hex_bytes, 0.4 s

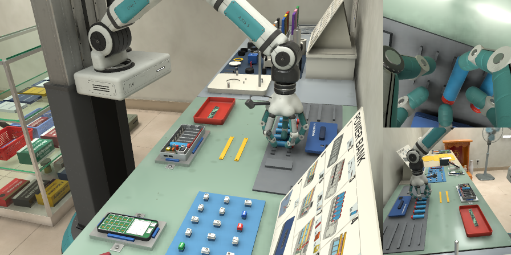R 233 548 1006, -2 100 -5, 82 4 57, 51, tips 0 -33 145, 34 -13 146, 18 25 145, -23 28 146, -29 -9 145. Base. Camera 1343, -3 44 90, 100 7 0

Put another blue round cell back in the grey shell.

8057FD764800800800C8580081A7F87DD80F7EF7EA7DC7F58167DE7F382480C7F3800800800
